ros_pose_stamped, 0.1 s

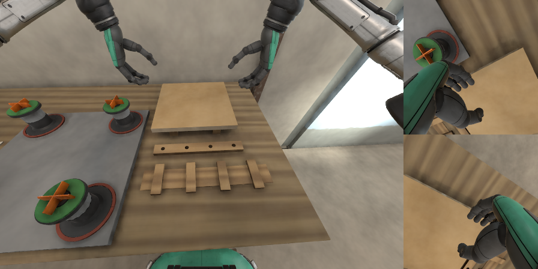R 655 -116 167, 6 77 -63, -5 -63 -77, 50, tips 15 17 124, 21 81 125, 4 82 125, -12 82 122, -28 84 109. L 680 178 167, 14 -76 -63, 12 -62 78, 48, tips 15 -18 124, 21 -80 125, 4 -82 125, -12 -82 121, -28 -84 109. Base. Head 0 32. Camera 217 0 369, 65 0 -76, 0 -100 0
right_pose: {position: {x: 0.6551, y: -0.1163, z: 0.1673}, orientation: {x: -0.903, y: 0.036, z: -0.016, w: 0.427}}
right_gripper: {position: 0.0498}
right_thumb: {thumb_x: 0.0151, thumb_y: 0.0168, thumb_z: 0.1240}
right_index: {index_x: 0.0210, index_y: 0.0807, index_z: 0.1252}
right_middle: {middle_x: 0.0041, middle_y: 0.0825, middle_z: 0.1248}
right_ring: {ring_x: -0.0124, ring_y: 0.0820, ring_z: 0.1216}
right_little: {little_x: -0.0278, little_y: 0.0840, little_z: 0.1093}
left_pose: {position: {x: 0.6799, y: 0.1777, z: 0.1675}, orientation: {x: 0.899, y: 0.086, z: 0.037, w: 0.428}}
left_gripper: {position: 0.0476}
left_thumb: {thumb_x: 0.0153, thumb_y: -0.0181, thumb_z: 0.1240}
left_index: {index_x: 0.0211, index_y: -0.0796, index_z: 0.1255}
left_middle: {middle_x: 0.0041, middle_y: -0.0818, middle_z: 0.1251}
left_ring: {ring_x: -0.0120, ring_y: -0.0818, ring_z: 0.1214}
left_little: {little_x: -0.0277, little_y: -0.0841, little_z: 0.1093}
base: {forward: 0.0000, left: 0.0000, turn_left: 0.000}
head: {pan: 0.000, tilt: 0.558}

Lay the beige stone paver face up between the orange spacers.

right_pose: {position: {x: 0.6724, y: -0.1146, z: 0.1561}, orientation: {x: -0.910, y: 0.040, z: -0.020, w: 0.412}}
right_gripper: {position: 0.0533}
right_thumb: {thumb_x: 0.0152, thumb_y: 0.0118, thumb_z: 0.1249}
right_index: {index_x: 0.0210, index_y: 0.0812, index_z: 0.1257}
right_middle: {middle_x: 0.0041, middle_y: 0.0817, middle_z: 0.1256}
right_ring: {ring_x: -0.0124, ring_y: 0.0825, ring_z: 0.1216}
right_little: {little_x: -0.0279, little_y: 0.0841, little_z: 0.1093}
left_pose: {position: {x: 0.6977, y: 0.1784, z: 0.1561}, orientation: {x: 0.907, y: 0.089, z: 0.042, w: 0.410}}
left_gripper: {position: 0.0525}
left_thumb: {thumb_x: 0.0154, thumb_y: -0.0121, thumb_z: 0.1239}
left_index: {index_x: 0.0211, index_y: -0.0814, index_z: 0.1255}
left_middle: {middle_x: 0.0041, middle_y: -0.0802, middle_z: 0.1251}
left_ring: {ring_x: -0.0120, ring_y: -0.0816, ring_z: 0.1214}
left_little: {little_x: -0.0276, little_y: -0.0848, little_z: 0.1094}
base: {forward: 0.0000, left: -0.0002, turn_left: 0.000}
